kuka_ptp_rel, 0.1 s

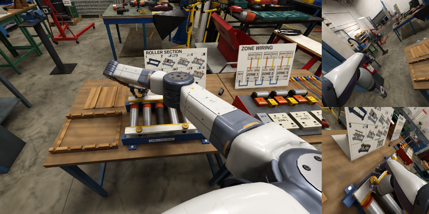R joints 78 6 -86 37 48 -102 120, 701 -197 136, 1 0 -100, 0 -100 0, 23, tips 16 27 124, 24 64 125, 6 65 125, -10 43 56, -22 41 51. L joints 117 97 -77 129 79 -71 34, 441 395 484, 42 0 -91, -91 0 -42, 96, tips 15 12 123, 21 -106 124, 4 -106 125, -13 -107 122, -28 -104 102. Torso joints 795. Base. Camera 122 -36 657, 61 -31 -72, -45 -89 0

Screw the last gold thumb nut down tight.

R: GRIP(9.3)
R: SET_thumb({thumb_x 0.0, thumb_y -10.0, thumb_z 2.0})
R: SET_index({index_x 1.4, index_y 6.1, index_z 1.5})
R: SET_middle({middle_x 0.0, middle_y 4.6, middle_z 1.2})
L: PTP_REL {A1 0.00, A2 -0.05, A3 0.01, A4 0.01, A5 -0.03, A6 -0.03, A7 0.05}
